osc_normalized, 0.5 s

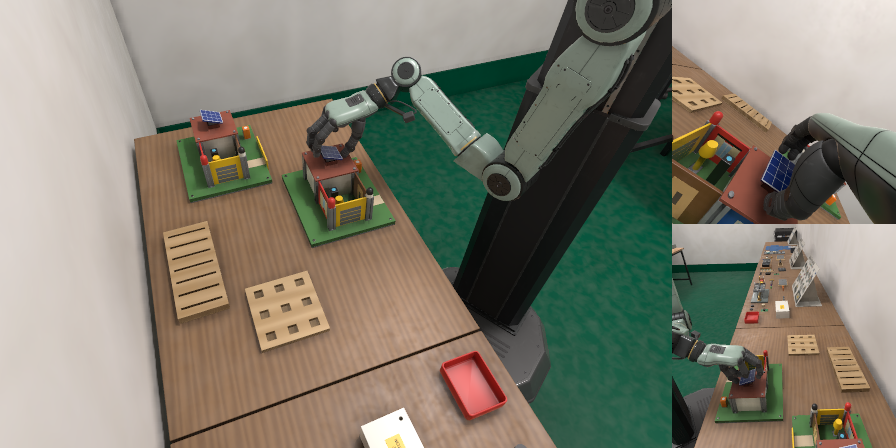R 216 -472 937, 31 -21 -93, 79 -48 37, 65, tips 19 14 149, 31 98 150, 8 98 150, -13 51 74. Base. Camera 914 95 1675, -52 -41 -75, -63 78 1

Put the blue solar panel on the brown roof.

[-0.001, -0.001, 0.184, 0.000, 0.000, 0.000, -0.14, 0.000, 0.000, 0.000, 0.000, 0.000, 0.000, 0.000, 0.000, 0.000, 0.000, -0.014, 0.027, 0.000, 0.000, 0.000]
